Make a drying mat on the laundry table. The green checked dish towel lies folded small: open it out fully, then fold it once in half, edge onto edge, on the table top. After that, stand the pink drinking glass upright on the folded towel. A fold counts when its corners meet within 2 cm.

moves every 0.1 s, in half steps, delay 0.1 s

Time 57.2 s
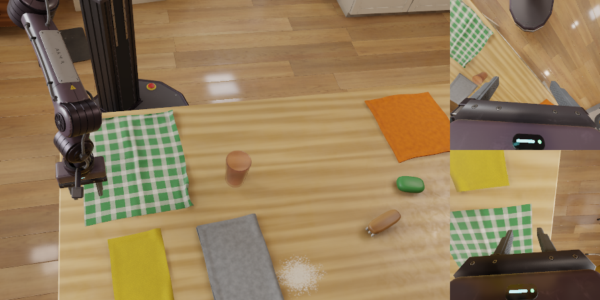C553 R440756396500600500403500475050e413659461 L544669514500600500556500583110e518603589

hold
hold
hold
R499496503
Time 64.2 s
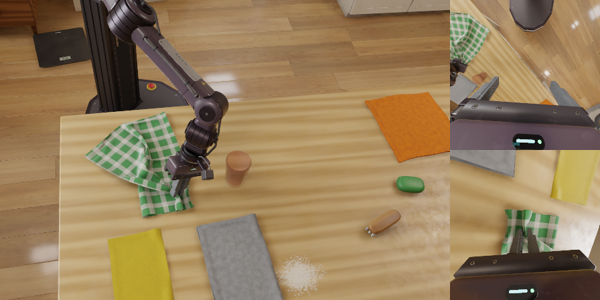C553 R496770408474592471419463455010e464672472 L544669514500600500556500583110e518603589

R498498505499500498514
R498498505502500495500
R500498504506498490503
R503500505510498485500
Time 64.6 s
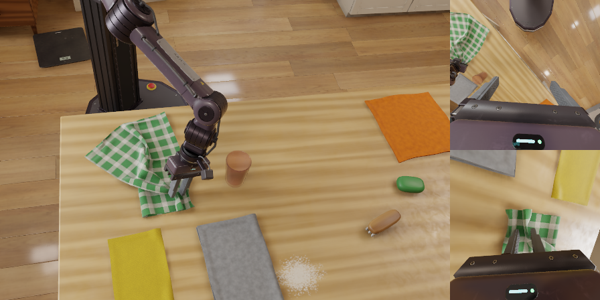C553 R496771408476593471418465455024e462672471 L544669514500600500556500583110e518603589

R510502506513498479500
R516502507516496475500
R524502510518496474500
R531502510518496474500
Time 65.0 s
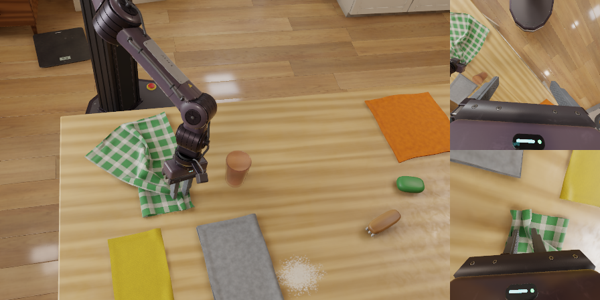C553 R499772408490598481415482450026e456670467 L544669514500600500556500583110e518603589

R532502517513498479500
R526500527510498485500
R515500540509498491500
R499498548507500496500
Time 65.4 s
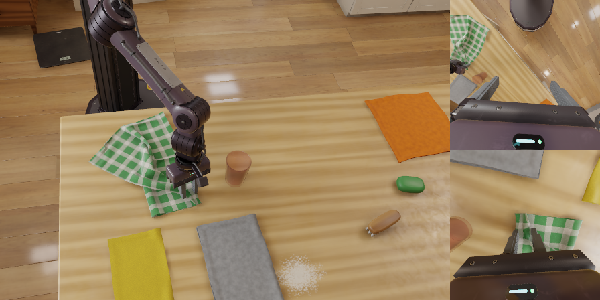C553 R506773411506599492415501447026e453671466 L544669514500600500556500583110e518603589

R491490553505500502500
R486478553506500506500
R480466550506498506503
R464452543505494509503
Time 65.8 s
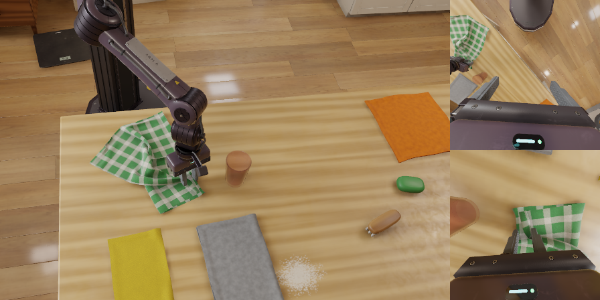C553 R505771422506600496415503447026e446668463 L544669514500600500556500583110e518603589

R443450534505488509506
R421458527503482505500
R404470525502478504510
R397478525501474502500
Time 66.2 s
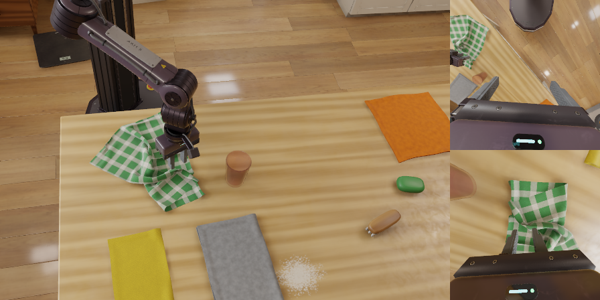C553 R493761429501600499420500440032e431662460 L545670514500600500556500583110e518603589

R396480523503472501504
R396480523503472501500
R397480525500474500505
R397480525500474500500
